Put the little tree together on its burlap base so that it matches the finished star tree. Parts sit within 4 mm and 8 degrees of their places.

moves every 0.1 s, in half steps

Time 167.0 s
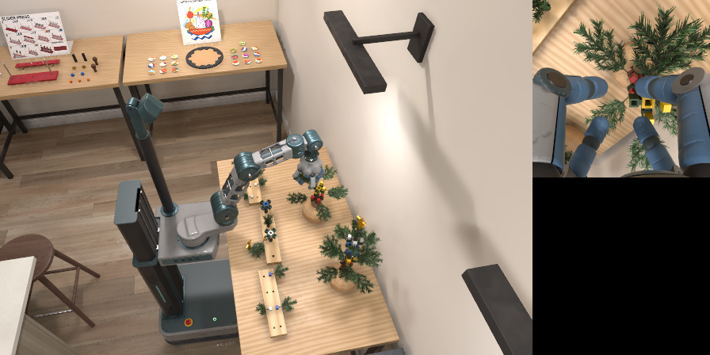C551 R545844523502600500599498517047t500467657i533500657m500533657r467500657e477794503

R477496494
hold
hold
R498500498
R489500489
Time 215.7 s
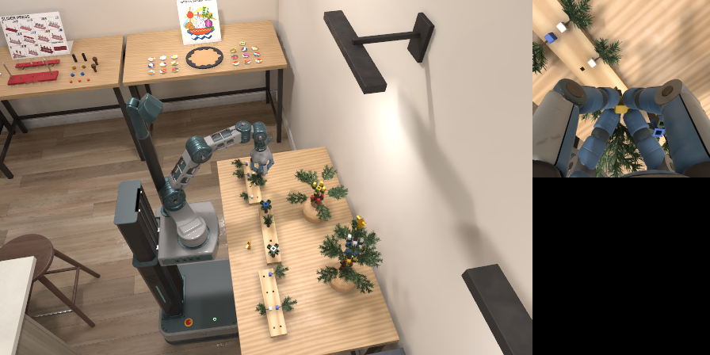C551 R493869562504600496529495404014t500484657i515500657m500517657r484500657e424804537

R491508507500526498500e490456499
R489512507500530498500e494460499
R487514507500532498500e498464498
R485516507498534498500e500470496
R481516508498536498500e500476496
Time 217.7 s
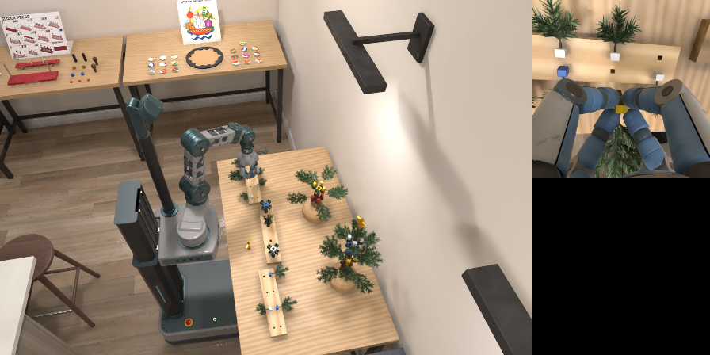C551 R475883567501599488449490415014t500484657i515500657m500517657r484500657e423790534

R502516500
R502534498500498500500
R502544496500496500500
R502544496502496498500i485501493m499482491r516501492
R500544498502496498500
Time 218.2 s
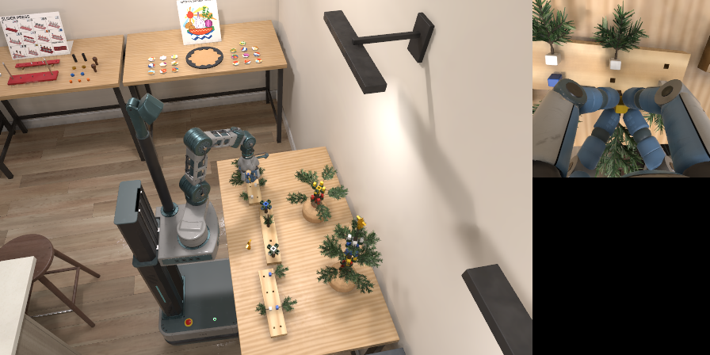C551 R476892566502599488451491413014t500484657i515500657m500516657r484500657e425791536

R496542502
R496528504502498500500
hold
R500500498
hold
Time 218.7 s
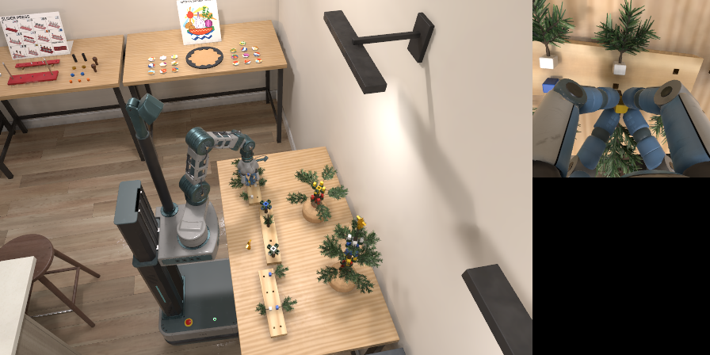C551 R475897567502599489452491413014t500484657i515500657m500516657r484500657e427791537

hold
R502504502506510501500
R502510502514518503500
R502512500516520501500
R500512498512514501500
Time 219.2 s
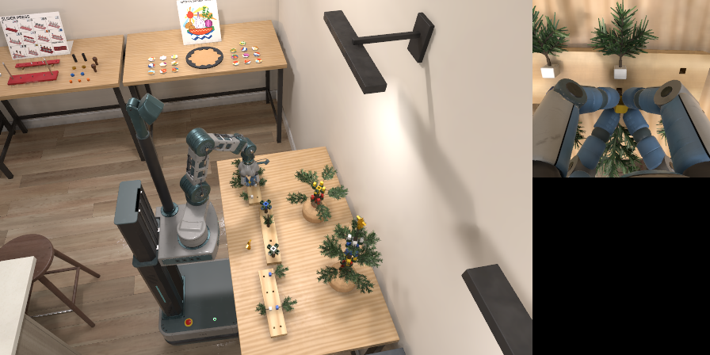C551 R475899567500600498442498418014t500484657i515500657m500516657r484500657e428791536

R500510500508508501500
R502508498i485501492m499482490r516501492
R500506500
R500500500
hold
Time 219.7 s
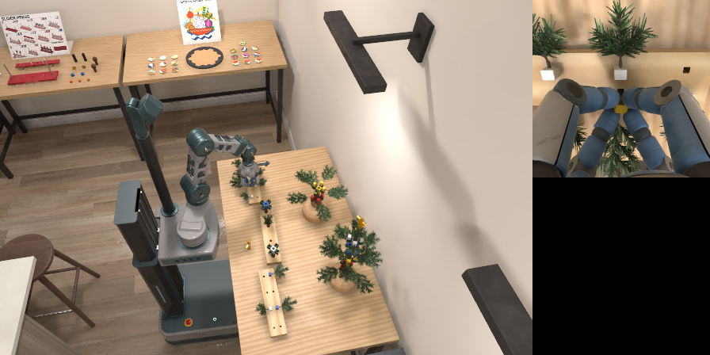C551 R475900567500600500440500420013t500484657i515500657m500516657r484500657e428791535

hold
hold
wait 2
R498494500
R498490500
R498490500
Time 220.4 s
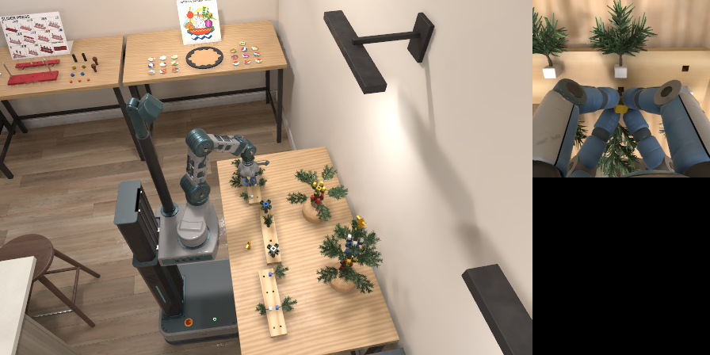C551 R475899567500600500441500420014t500484657i515500657m500516657r484500657e428791534

hold
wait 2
R502502498
R504506500498502500500
R506508499
R504506502
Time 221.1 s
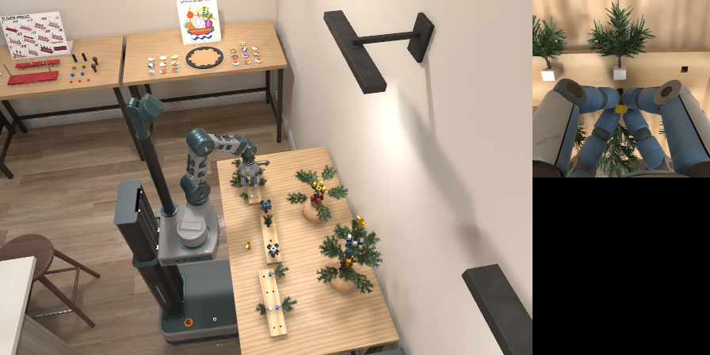C551 R476900567500600499440499420014t500484657i515500657m500516657r484500657e428791535

R500506500
R500508498
R500508498
R500500500
hold
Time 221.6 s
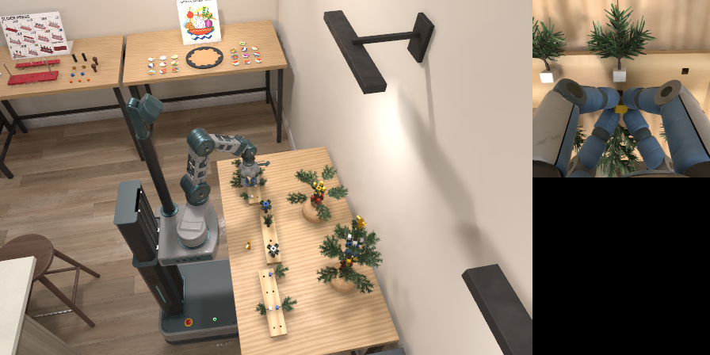C551 R476900567500600499440499420013t500484657i515500657m500516657r484500657e429791535

R500500500
hold
hold
hold
R498494500502498500500
R496488500
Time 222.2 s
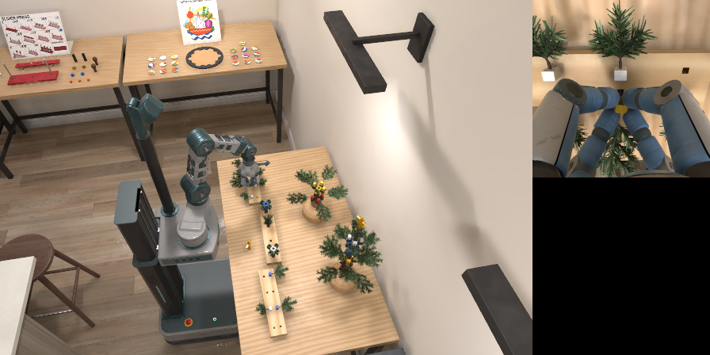C551 R476899567500600500441500420013t500484657i515500657m500516657r484500657e428791535

hold
R498496500
hold
hold
hold
R498504498
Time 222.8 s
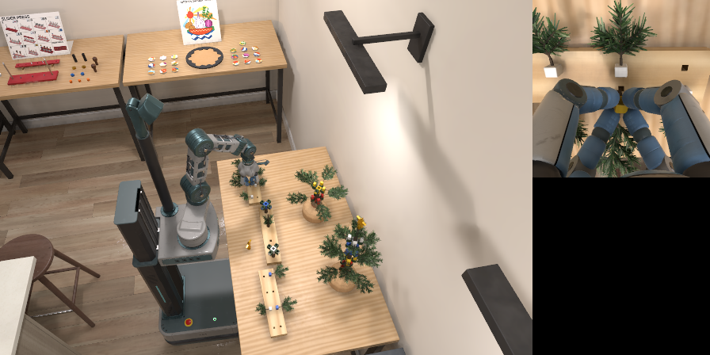C551 R475899567500600500441500420013t500484657i515500657m500516657r484500657e427791534

R498506498
R496508500
R498508500t500508497i485501492m499482490
R500508500
R500500500
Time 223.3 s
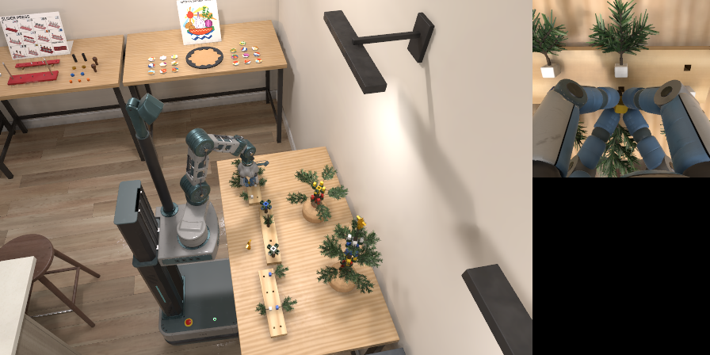C551 R475900567500600500441500420013t500484657i515500657m500516657r484500657e428791535

hold
hold
hold
hold
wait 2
R502494498500502500500
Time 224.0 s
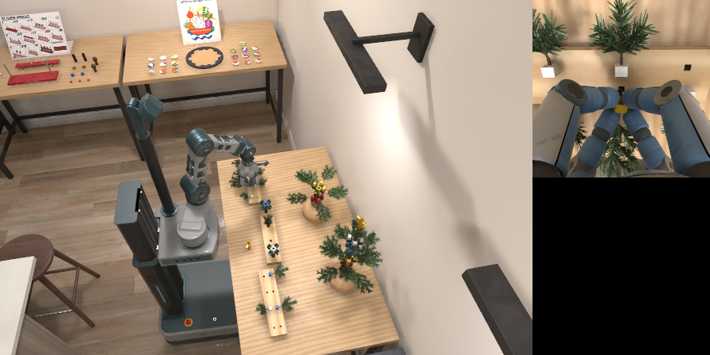C551 R474900567500600500440500420014t500484657i515500657m500516657r484500657e428791535

R502490496
R502492496
R500496498
hold
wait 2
R502504502
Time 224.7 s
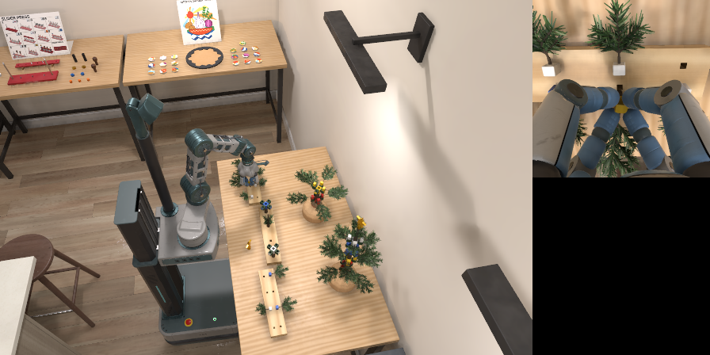C551 R475898567500600500440500420014t500484657i515500657m500516657r484500657e427790534

R504508504
R504510504
R504508502
R502506500
R500500500
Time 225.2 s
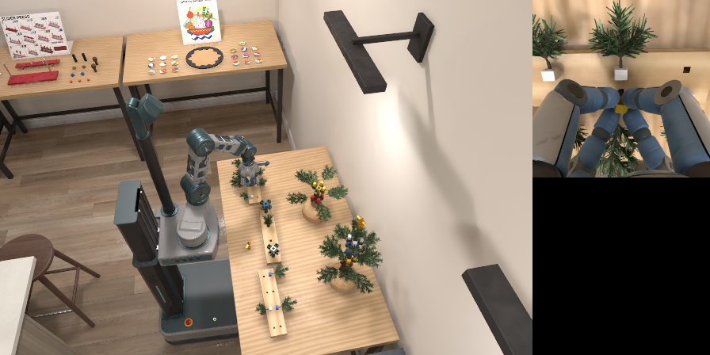C551 R475900568500600500440500420013t500484657i515500657m500516657r484500657e428791535

hold
hold
hold
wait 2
R500494502500498500500
R500490504
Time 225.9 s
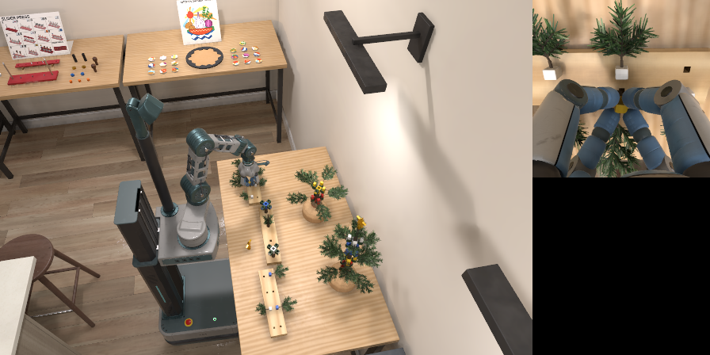C551 R475899568500600500441500420013t500484657i515500657m500516657r484500657e428791535

hold
R500496500
hold
hold
hold
R500504496t500509496m499483490r515500492
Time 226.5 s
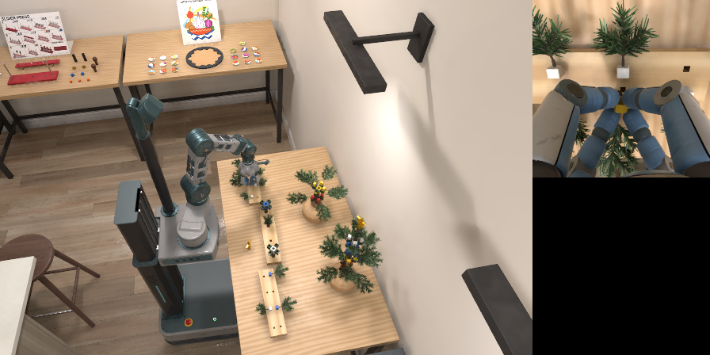C551 R475899568500600500441500420013t500484657i515500657m500516657r484500657e428791535

R499506492
R499506490
R500506496
R500508498
R500506500
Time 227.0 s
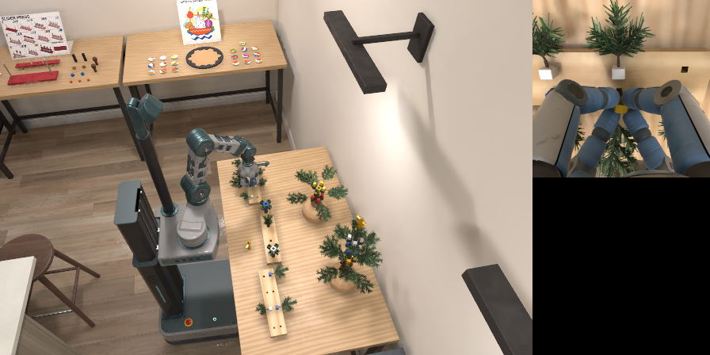C551 R475900567500600500441500420013t500484657i515500657m500516657r484500657e428791535

R500500500
hold
hold
hold
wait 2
R498496500
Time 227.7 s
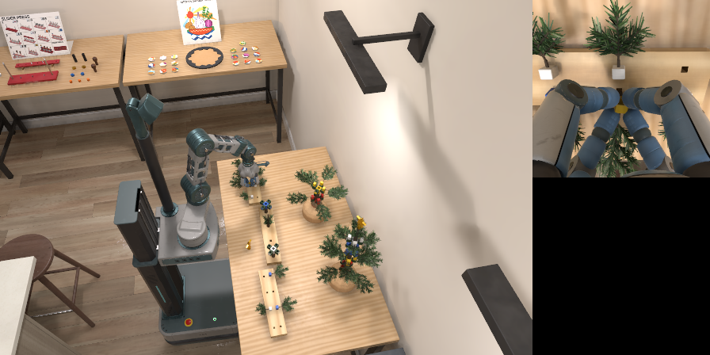C551 R475900567500600500441500420013t500484657i515500657m500516657r484500657e428791535

R496492502
hold
hold
hold
R502500500502502500500
R504500502
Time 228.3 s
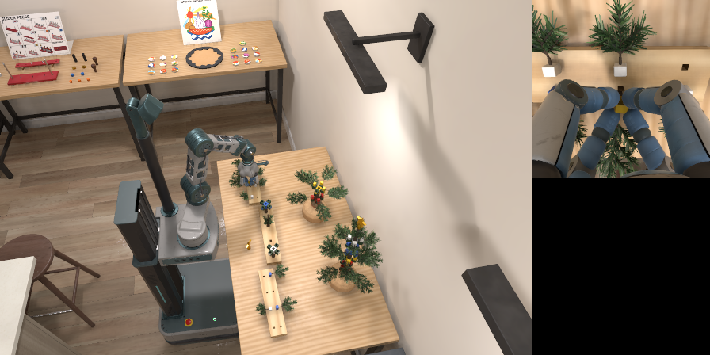C551 R475899567500600500440500420013t500484657i515500657m500516657r484500657e427790534

R506500505
R506504505
R504506504
R502506500
R500506498
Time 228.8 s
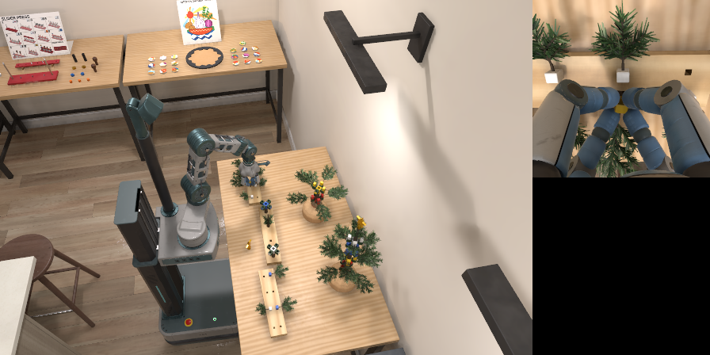C551 R476900568500600501440501420013t500484657i515500657m500516657r484500657e429791535

R500500500
R500500500
hold
hold
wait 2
R498498498
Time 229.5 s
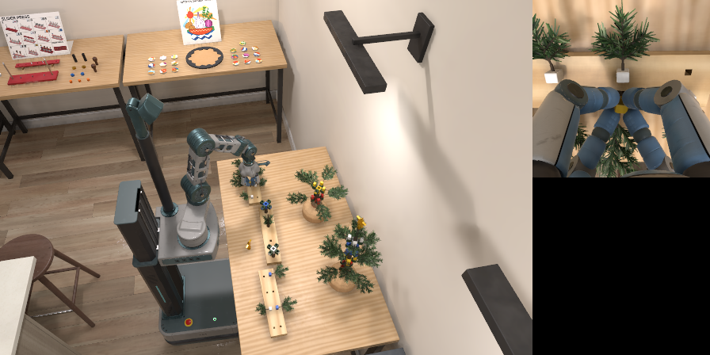C551 R476900568500600501440501420013t500484657i515500657m500516657r484500657e429791535

R498494498498500500500
R500490500
R500492502
R500496500
hold
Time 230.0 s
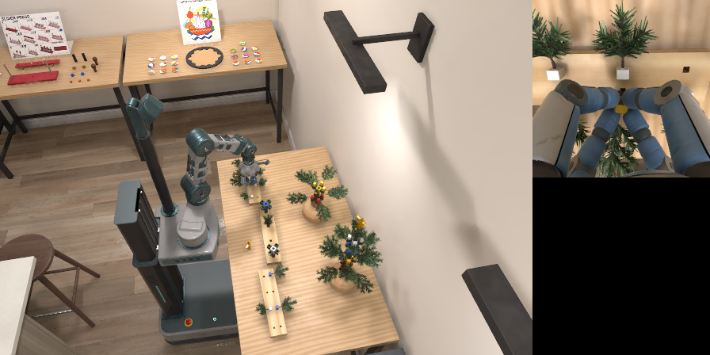C551 R476898568500600500440500420013t500484657i515500657m500516657r484500657e428791535

Rt500509495m499483491
hold
R500504496
R498506494
R495508492498498500500
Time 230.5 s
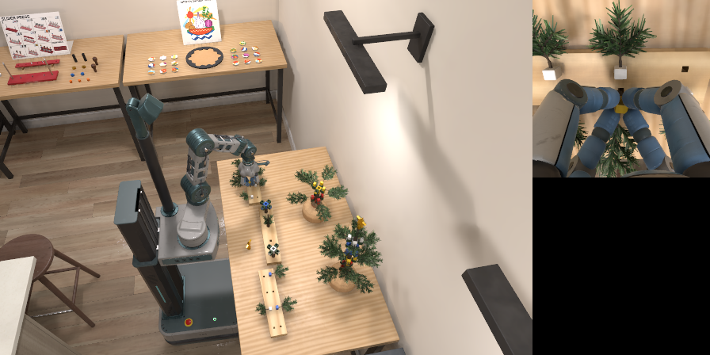C551 R475899567500600500440500420013t500484657i515500657m500516657r484500657e428791535

R496506496
R498506500500500500500
R500508500
R500500500500500500500
hold
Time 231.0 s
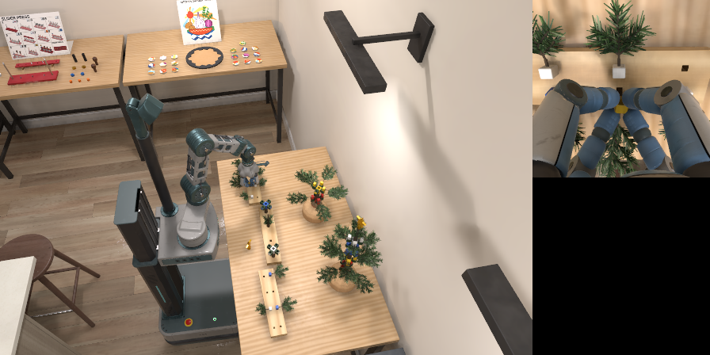C551 R475900567500600499440499420013t500484657i515500657m500516657r484500657e428791535

hold
hold
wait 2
R500494498
R500490496502500500500
R502492496
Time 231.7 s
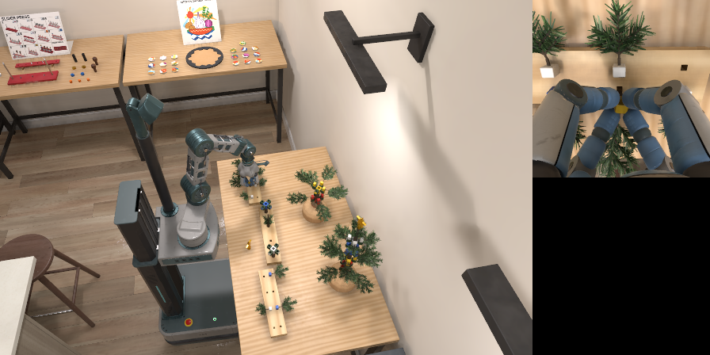C551 R475899567500600500441500420013t500484657i515500657m500516657r484500657e427790534

hold
hold
hold
hold
R502504502
R504508504500502502500
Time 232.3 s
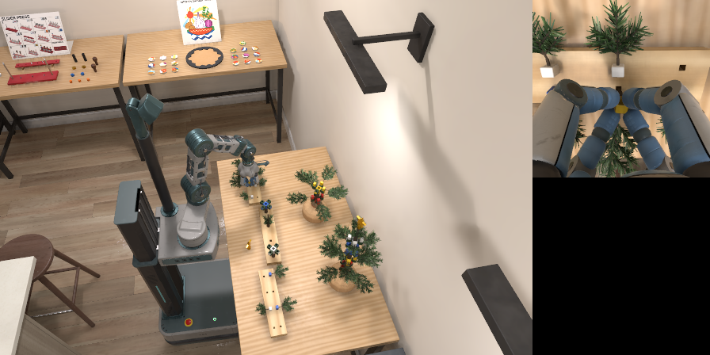C551 R475899567500600500441500420013t500484657i515500657m500516657r484500657e427790534

R504508502
R502508498500500500500
R498506498
R498506500
R500506500
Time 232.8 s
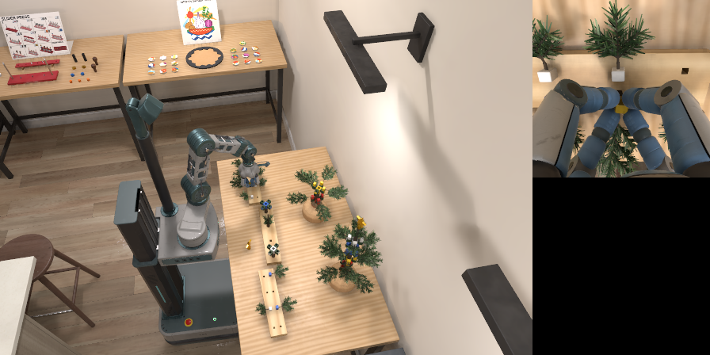C551 R476901567500600500440500420013t500484657i515500657m500516657r484500657e429791535

R500500500
hold
hold
hold
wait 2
R500492500
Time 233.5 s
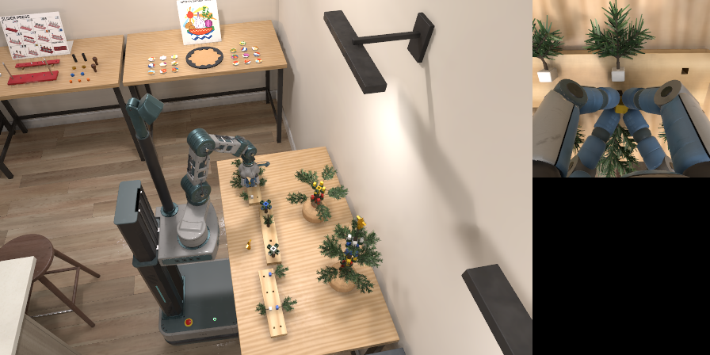C551 R476901567500600500440500420013t500484657i515500657m500516657r484500657e429791535

R500484498
hold
hold
hold
R500498500
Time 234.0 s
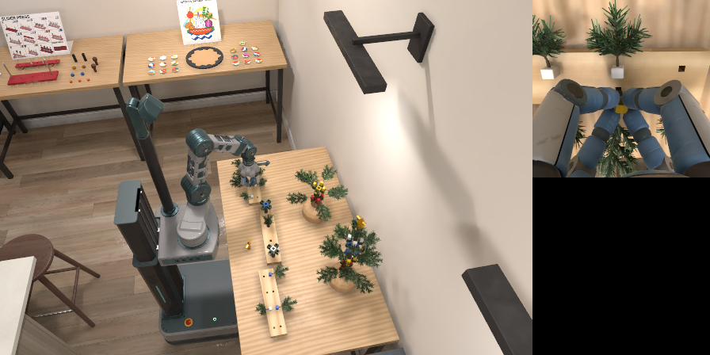C551 R476899567500600500440500420013t500484657i515500657m500516657r484500657e428790534

R500498500
R498502504
R497506508
R497506508
R496504504
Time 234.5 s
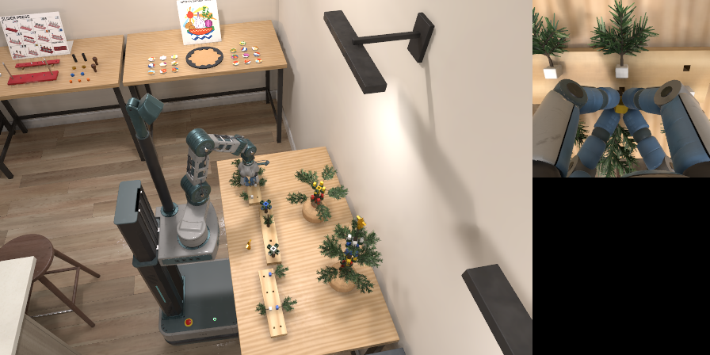C551 R475899568499600500440499420013t500484657i515500657m500516657r484500657e428791535

R498504500
R500504500
R500506500
R502508500
R500500500
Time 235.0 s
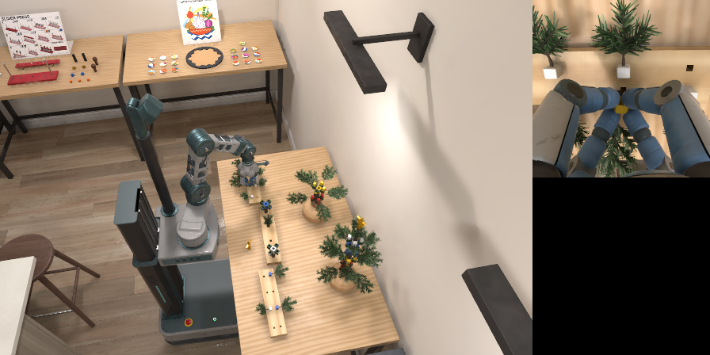C551 R475900568500600500440500420013t500484657i515500657m500516657r485500657e428791535

hold
R500500500
hold
hold
hold
R500496498
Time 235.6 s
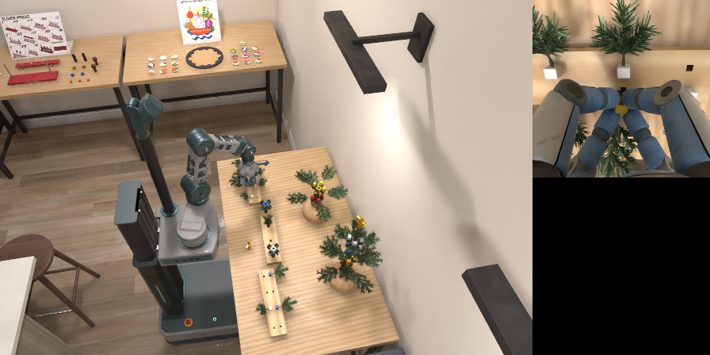C551 R475900568499600500440500420013t500484657i515500657m500516657r485500657e428791535

R500492498500498498500
R500492498
Ri485501492m499483491r515501492
hold
Ri485501492m499483491r515501492
Ri485501492m499483491r515501492
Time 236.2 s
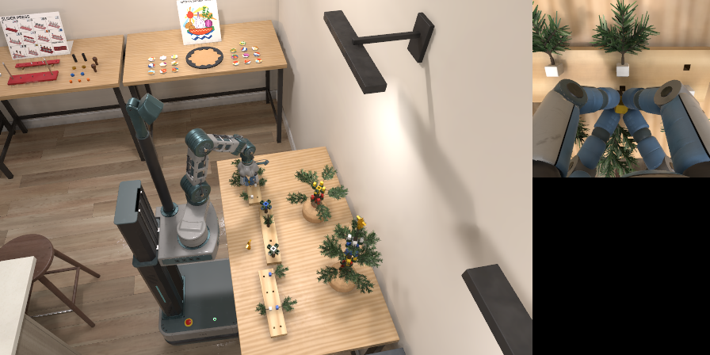C551 R475899568500600500441500419013t500484657i515500657m500516657r485500657e427790534

R502500500496494500500i485501492m499483491r515501492
R504498500494486501500i485501492m499483491r515501492
R506498499494480501500i485501492m499483491r515501492
R506498498494480501500i485501492m499483491r515501492
R504498498492480501500i485501492m499483491r515501492
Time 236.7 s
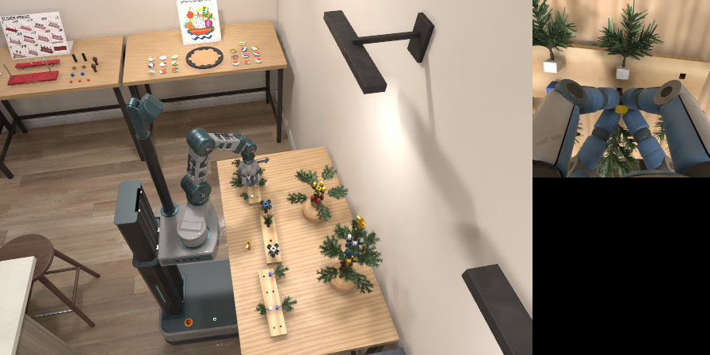C551 R476899567500600495453496412013t500485657i515500657m500516657r485500657e429791536

R502498500492482501500i485501492m499483491r515501492
R502498500496490500500i485501492m499483491r515501492
Ri485501492m499483491r515501492
R500500500i485502492m499483491r515502492
Ri485502492m499483491r515502492
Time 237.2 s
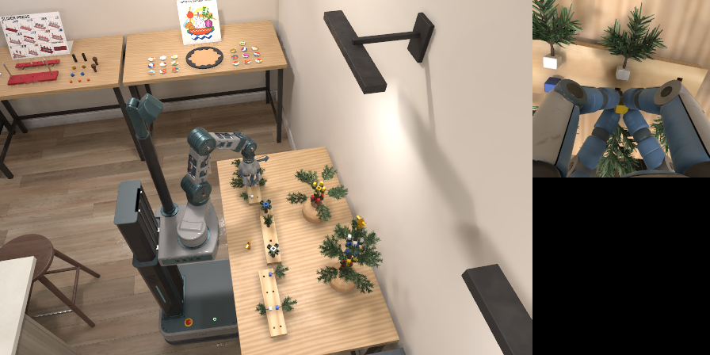C551 R476898567501600492458493409013t500485657i515500657m500516657r485500657e429791537

Ri485502492m499483491r515502492
R498504498500498500500t500508496i485502492m499483491r515502492
R496508498i485502492m499483491r515502492
R496510498500498498500i485502492m499483491r515502492
R500508500i485502492m499483491r515502492
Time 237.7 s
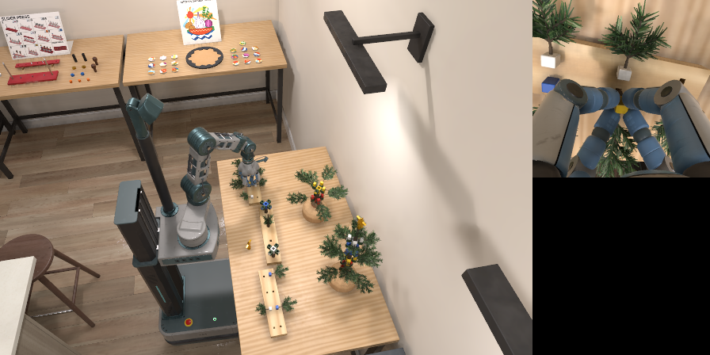C551 R475900567501600492460493409013t500484657i515500657m500516657r485500657e429791537

R500506500i485502492m499483491r515502492
R500506500i485502492m499483491r515502492
R500506498i485502492m499483491r515502492
R500506498i485502492m499483491r515502492
R500508500i485502492m499483490r515502492
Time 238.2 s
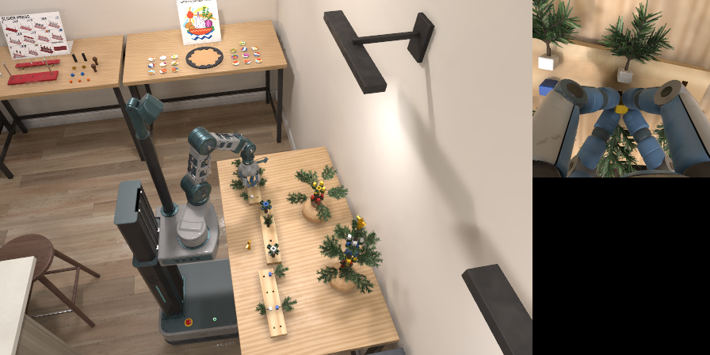C551 R476902567502600492460493409013t500484657i515500657m500516657r485500657e430792538

R500510500i485502492m499482490r515502492
R500510498i485502492m499482490r515502492
R498510498i485502492m499483491r515502492
R500500500i485502492m499483491r515502492
R500498498i485502492m499483491r515502492
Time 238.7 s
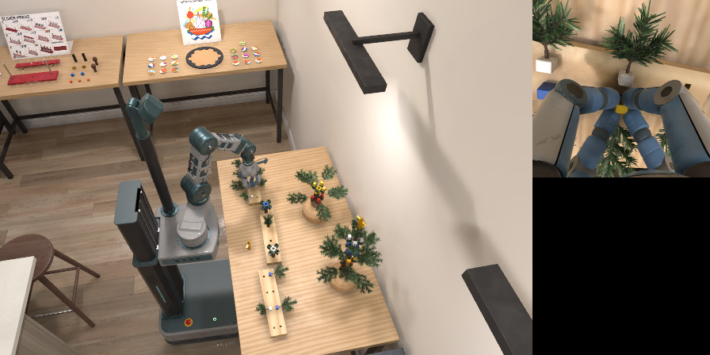C551 R476903567501600492460493409013t500485657i515500657m500516657r485500657e431792538

Ri485502492m499483491r515502492
Ri485502492m499483490r515502492
Ri485502492m499482490r515502492
Ri485502492m499482490r515502492
Ri485502492m499483491r515502492
R500500498i485502492m499483491r515502492
R500504498i485502492m499483491r515502492
R500506500i485502492m499482490r515502492
R500508500i485502492m499483490r515502492
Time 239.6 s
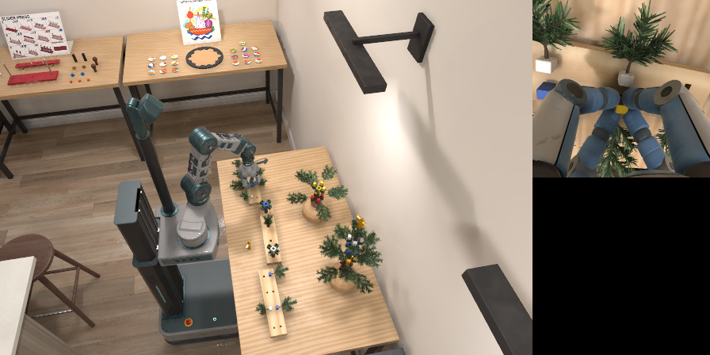C551 R476903567502600492460493409013t500485657i515500657m500516657r485500657e431792538

R500508500500500502500i485502492m499483490r515502492
R500508500i485502492m499483490r515502492
Ri485502492m499483491r515502492
Ri485502492m499483491r515502492
Ri485502492m499483491r515502492
Ri485502492m499483491r515502492
Rt500507497i487502493m499484492r513502493
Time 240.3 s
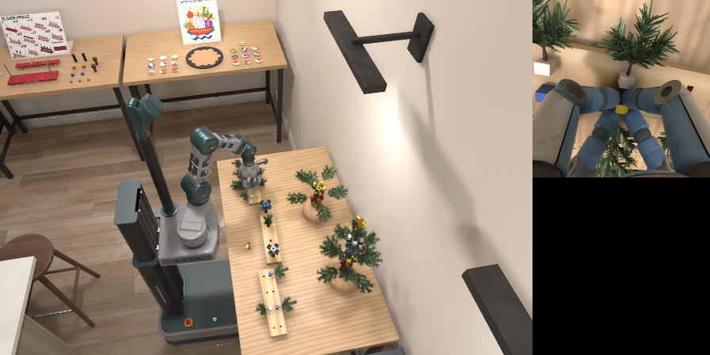C551 R476904567501600492460493409013t500485657i515500657m500516657r485500657e432792539

R502502500502506500500t500503499i494501497m500493497r506501497
R502502500504514500500t500499500i501500500m500501500r499500500
R502502500506518499500t500497500i503500500m500503500r497500500
R502502500508520499500t500497500i503500500m500503500r497500500
R502500500508520499500
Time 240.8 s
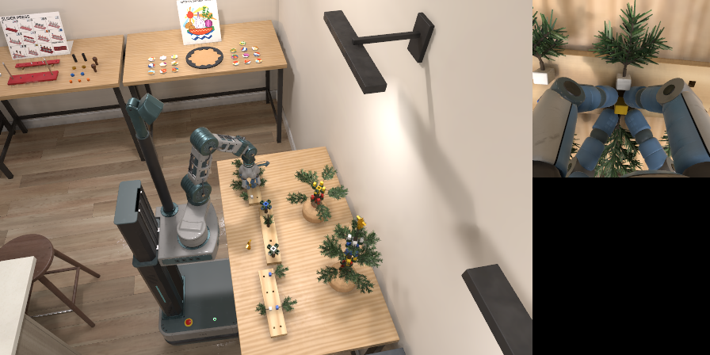C551 R476905567500600497447497415019t500481657i517500657m500519657r481500657e432792538

R502498500508518499500t500499500i502500500
R502498500504514500500i501500500m500500499
R502498500502506500500m500499500
R500500502
R500500500
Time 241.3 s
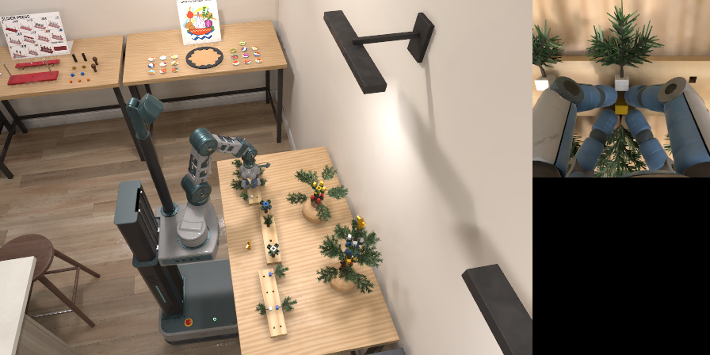C551 R476904568500600500441500419020t500481657i519500657m500520657r480500657e431792536

hold
Rt500501500i499500500m500498500r502500500
Rt500504500i496500500m500496500r504500500
R500500500m500498500
Rt500504500i496500500m500501500r499500500
Rt500500499i499500500m500497499r502500499
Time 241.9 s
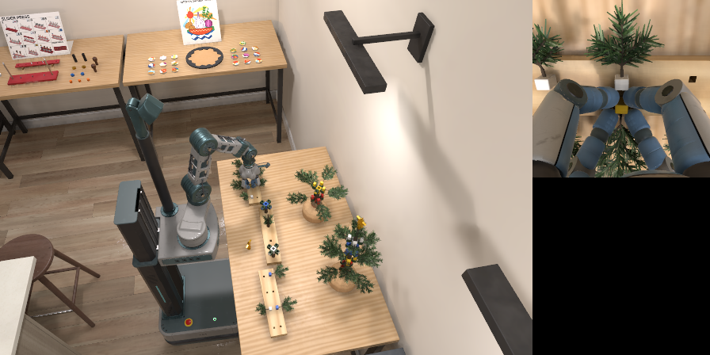C551 R476904568500600500441500419016t500484657i516500657m500519658r482500658e431792536

Rt500504498i493500497m500490496r509500496
Rt500506496i489500494m500485493r514500493
Rm500487494r513500494
Rt500506497
Rt500505498
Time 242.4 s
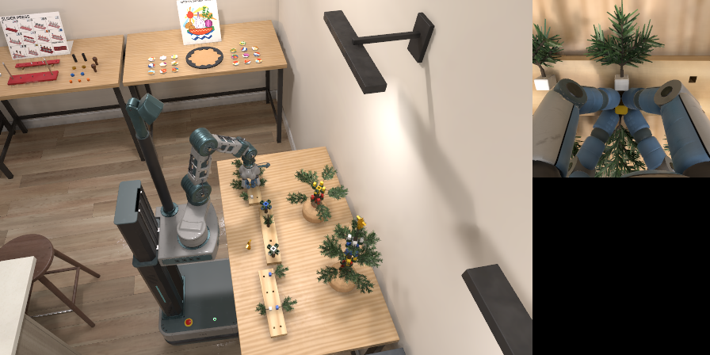C551 R476904568500600500441500419014t500485656i515500657m500517657r483500657e431792536

hold
R502488500
R502474500
R503458494500498500500
R505444484500494500500
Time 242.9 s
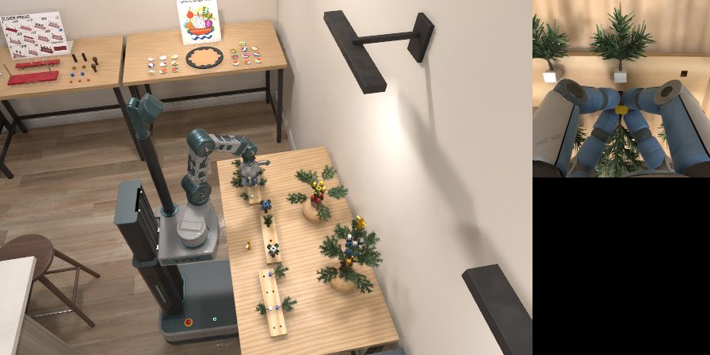C551 R477898567500600500442500418014t500485656i515500657m500517657r483500657e429791534

R517430460500482500500t500507497i488500494m500486493r514500493
R531420433500468502500t500508496i486500492m500484492r516500492
R545420418500460502500m500483491r517500491
R555424413498458502500
R563430414498458500500
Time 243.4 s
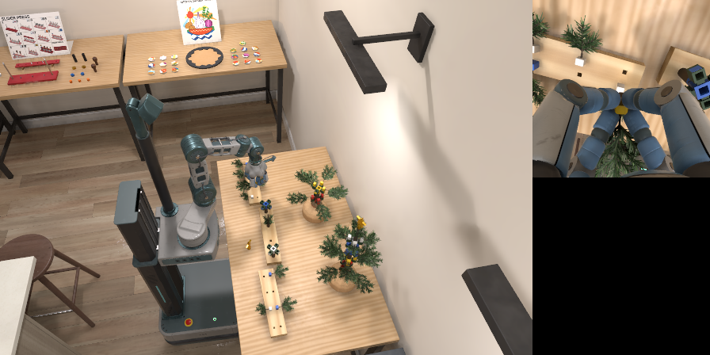C551 R487877549500600500470500405013t500485656i514500656m500517657r483500657e423789524

R571430414498460500500
R580432419498462502500
R585434431498464502500
R593438442500468502500
R602438451500472500500
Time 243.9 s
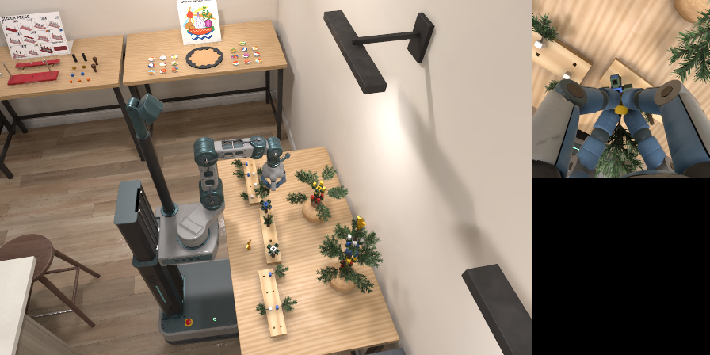C551 R509859530500600500502500400013t500485656i514500656m500517657r483500657e436789519

R613442458500476500500
R617448464500480500500
R622452472498484500500
R623452482500488500500
R622464492500492500500
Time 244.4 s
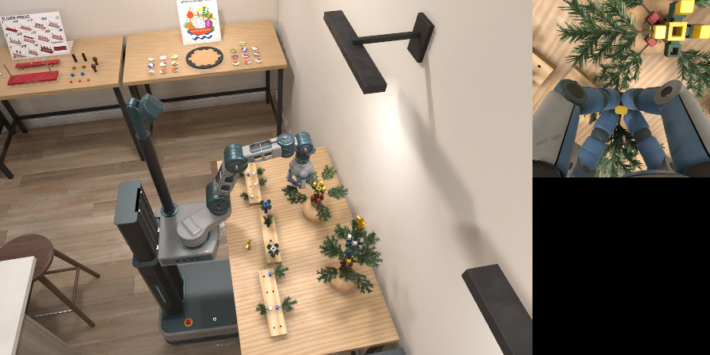C551 R540845523499600500517500402013t500485656i514500656m500517657r483500657e467793514

R620482500
R595506502
R560526503i486501492m499483490r516501491
R528524504i486501492m499483490r516501491
Rt500507497i487501493m499484491r515501492
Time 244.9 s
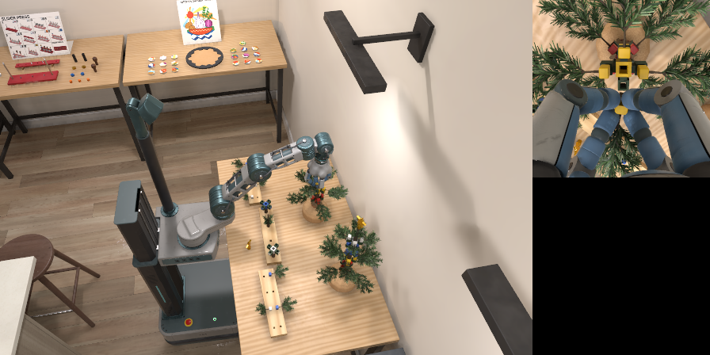C551 R557847523499600500518500402013t500485656i514500656m500517657r483500657e491806512

Rt500504498i491501495m499488494r511501494
Ri491501495m499488494r511501494
R500500500500498498500i491501495m499488494r511501494
R502506500500494500500i491501495m499488494r512501494
R502510498500492500500i491501496m499488494r512501495
